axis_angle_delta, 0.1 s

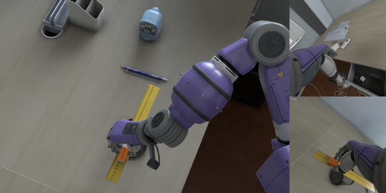R 445 -443 127, 0 0 -100, 71 -70 0, 18, tips 15 29 124, 24 62 126, 6 63 125, -10 42 57. L 480 -9 269, 0 0 -100, -100 0 0, 96, tips 15 12 123, 21 -106 124, 4 -106 125, -13 -107 122. Camera 616 14 1318, -21 -43 -88, -93 38 3

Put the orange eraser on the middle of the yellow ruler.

right position: 0.0 0.0 0.2; gripper: 0.4; thumb: 0.1 0.7 -0.1; index: -0.1 -0.4 -0.1; middle: 0.0 -0.2 -0.1; ring: 0.0 -0.1 0.0
left position: 0.0 0.0 0.0
